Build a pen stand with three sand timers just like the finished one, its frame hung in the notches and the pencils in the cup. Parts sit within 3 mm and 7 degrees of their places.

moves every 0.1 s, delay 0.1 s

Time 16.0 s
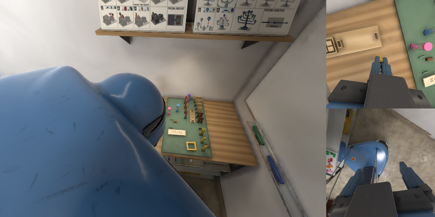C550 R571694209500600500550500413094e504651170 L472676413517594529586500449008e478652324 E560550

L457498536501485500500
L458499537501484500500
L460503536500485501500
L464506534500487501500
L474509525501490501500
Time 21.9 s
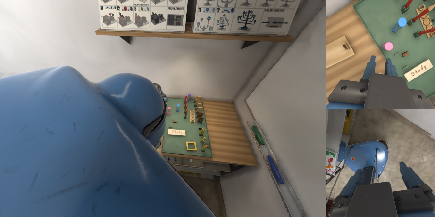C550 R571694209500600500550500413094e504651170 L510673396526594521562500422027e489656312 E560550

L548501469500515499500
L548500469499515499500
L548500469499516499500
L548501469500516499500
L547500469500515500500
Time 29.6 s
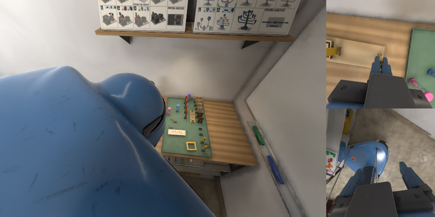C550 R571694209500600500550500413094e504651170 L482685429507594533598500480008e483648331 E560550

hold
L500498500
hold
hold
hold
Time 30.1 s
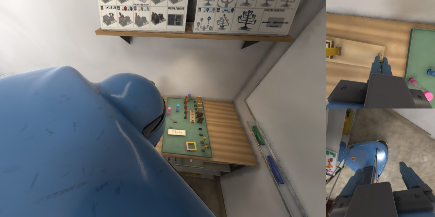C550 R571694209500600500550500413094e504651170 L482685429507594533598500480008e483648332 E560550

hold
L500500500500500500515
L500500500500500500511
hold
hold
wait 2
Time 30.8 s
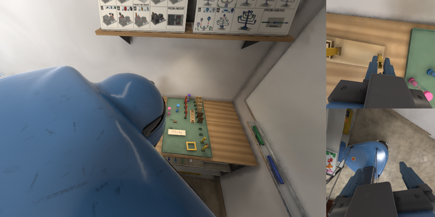C550 R571694209500600500550500413094e504651170 L482685429507594533598500480019e483648332 E560550

L500499500
L500494500
L500488500
L500483499
L501481498500501500500
L509481492500504500500
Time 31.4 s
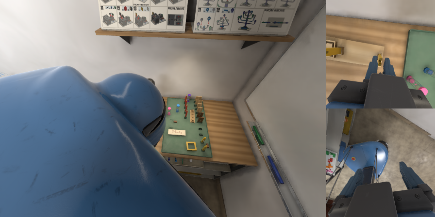C550 R571694209500600500550500413094e504651170 L483678429507594533598500479019e483647333 E560550

L518483483500508500508
L529488472500512500500
L537494464500516500500
L541498461500518500500
L541501460499518500500
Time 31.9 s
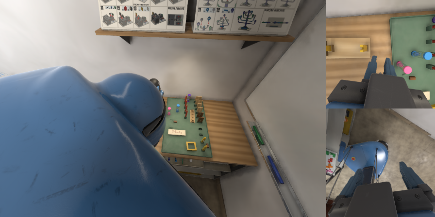C550 R571694209500600500550500413094e504651170 L499673413515594532590500456027e487652323 E560550

L540502460499518500500
L541502460500519500500
L541501460500519500500
L541501459499518500500
L541501459499518499500
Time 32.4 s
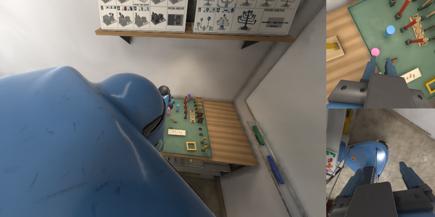C550 R571694209500600500550500413094e504651170 L521673391524594524570501429027e492657309 E560550

L541501459499519499500
L541501460499519500500
L541501460500518500500
L541502459500518499500
L540502459499518499500
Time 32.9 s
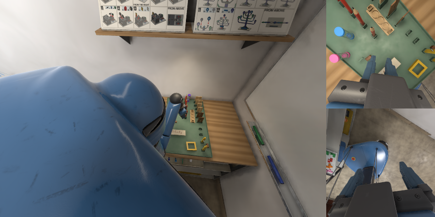C550 R571694209500600500550500413094e504651170 L543674369531594515542501409027e493659299 E560550

L540501459499519500500
L541501459499519500500
L541501459500518499500
L540502459500518499500
L538504461499518500500
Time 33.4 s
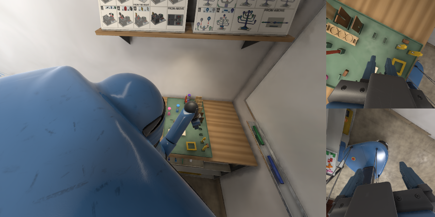C550 R571694209500600500550500413094e504651170 L565674346534594504508501400027e497660295 E560550

L535507464499516500500
L526511474499512499500
L516513485500507499500
L507509493500503500500
L502503498
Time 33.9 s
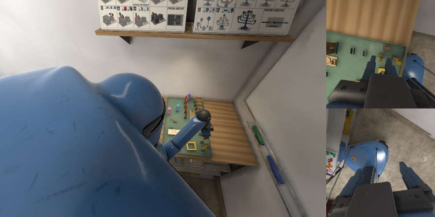C550 R571694209500600500550500413094e504651170 L577679334534594497489500401027e499659294 E560550

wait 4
L500500500
hold
hold
L500511500
L500521500500501499500
L500521500
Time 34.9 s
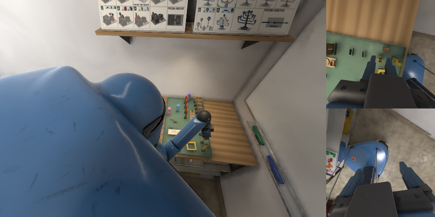C550 R571694209500600500550500413094e504651170 L577683334534594496489500401027e497660293 E560550

L500516500
L500509500
hold
hold
L499500500500500500474
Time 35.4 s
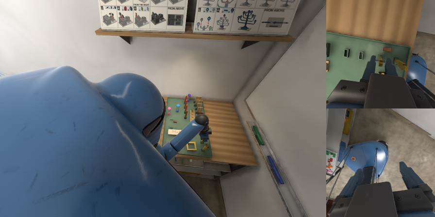C550 R571694209500600500550500413094e504651170 L577689334534594496488500401027e496660292 E560550

hold
L500499500
hold
hold
hold
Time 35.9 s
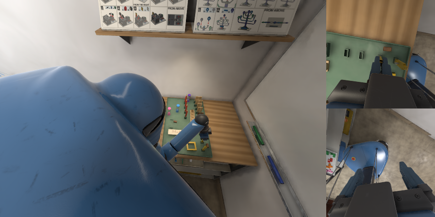C550 R571694209500600500550500413094e504651170 L577689334534594496488500401008e496660292 E560550

hold
hold
L500490500
L499481502
L496479511
L493482522
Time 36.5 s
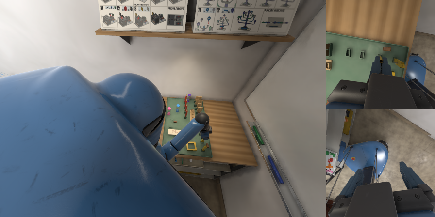C550 R571694209500600500550500413094e504651170 L576684335535594496488500401008e498660294 E560550

L489487535
L486492546
L486496551500501501500
L489498552
L492498552
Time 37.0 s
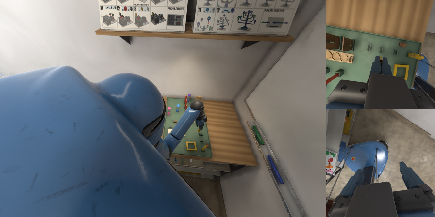C550 R571694209500600500550500413094e504651170 L570678357534594495487499401008e504656307 E560550

L494498553
L497499553501500500500
L499499553
L502499553501501500500
L504500553
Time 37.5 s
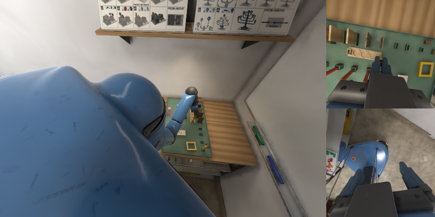C550 R571694209500600500550500413094e504651170 L568678387534594495487499401008e510647327 E560550

L507503550
L508507545
L507510533501500500500
L505511520
L503508508
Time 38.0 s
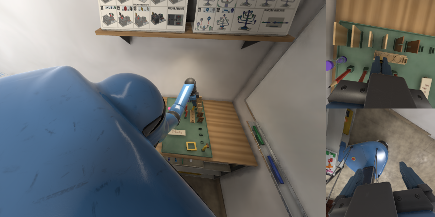C550 R571694209500600500550500413094e504651170 L571681409534594494486499401008e515634342 E560550

hold
hold
hold
L500500500
hold
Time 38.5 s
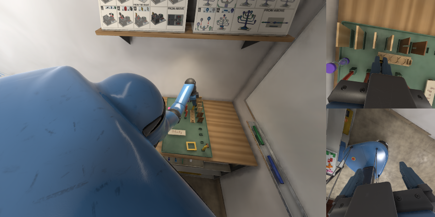C550 R571694209500600500550500413094e504651170 L572683411534594495486500401008e516633343 E560550

L500501500
L500504500
L501506500
L500507500
L500508500
L500510500
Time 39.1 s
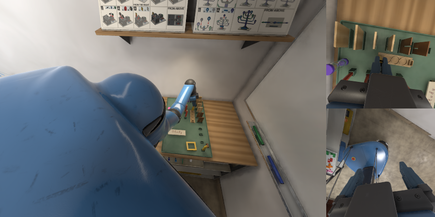C550 R571694209500600500550500413094e504651170 L572686411534594495486500401008e516633343 E560550

L500508500
hold
L500502499500499500500
L500499500
L500497500
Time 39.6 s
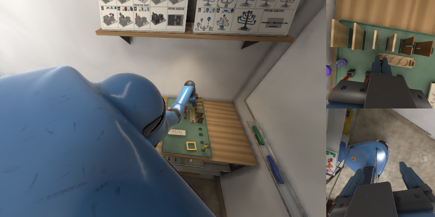C550 R571694210500600500550500413094e504651170 L572687411534594496487500401008e516634343 E560550

hold
hold
hold
hold
hold
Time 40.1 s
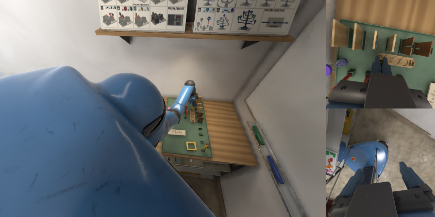C550 R571694209500600500550500413094e504651170 L572687411534594495487500401008e516634342 E560550

L500501500
L500502500500500500514
L500501500500500500511
L500500500
hold
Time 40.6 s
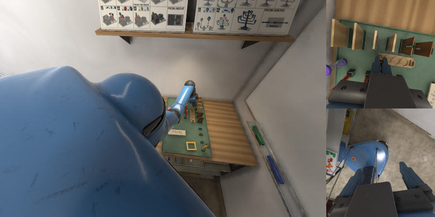C550 R571694209500600500550500413094e504651170 L572687411534594495487500401008e516634342 E560550

hold
hold
L500499499
L500493499
L500486500
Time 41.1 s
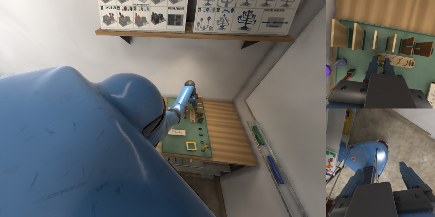C550 R571694209500600500550500413094e504651170 L572686411534594495487500401019e515634342 E560550

L500482500
L500481498
L503482490
L506485480500500501508
L510491467500500502500
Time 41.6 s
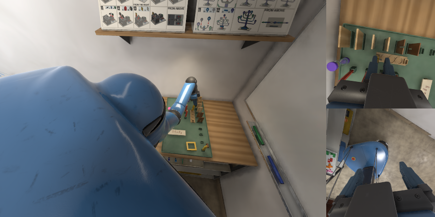C550 R571694209500600500550500413094e504651170 L573677406534594496487500401019e516636340 E560550

L513498457500500503500
L515505452500500503500
L515508451500500502500
L515509451500500502500
L515509452500500503500
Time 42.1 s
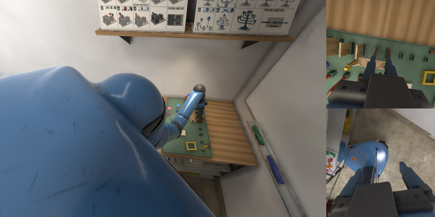C550 R571694209500600500550500413094e504651170 L581679381529596497487501401027e516647323 E560550

L515510452
L515510452500499502500
L515510452500499503500
L515510452500500503500
L514511454499500502500
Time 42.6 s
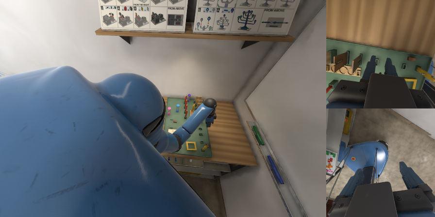C550 R571694209500600500550500413094e504651170 L590685352524597498488501401027e516653308 E560550

L512510458499500502500
L510507468
L507504479500500501500
L503502489
hold
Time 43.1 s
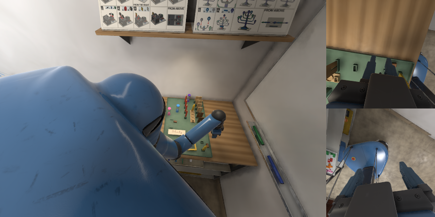C550 R571694209500600500550500413094e504651170 L594688339521598498488500401027e515654302 E560550

hold
hold
B497502500
B490508500
B480516500
